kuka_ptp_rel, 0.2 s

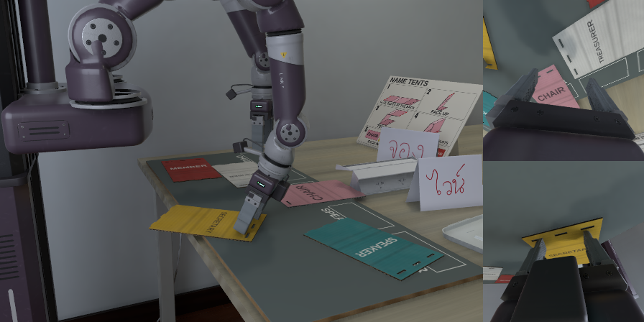R joints 5 45 39 89 27 30 9, 332 -165 29, -31 25 -92, -65 -76 1, 76. L joints -15 42 16 94 0 28 -22, 464 81 131, 0 0 -100, 60 80 0, 94. Torso joints 731. Base. Camera 29 -977 400, 32 91 -27, 94 -33 0

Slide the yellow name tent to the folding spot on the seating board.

R: PTP_REL {A1 0.23, A2 -0.32, A3 0.42, A4 0.32, A5 0.73, A6 -0.44, A7 -0.54}
R: GRIP(76.0)
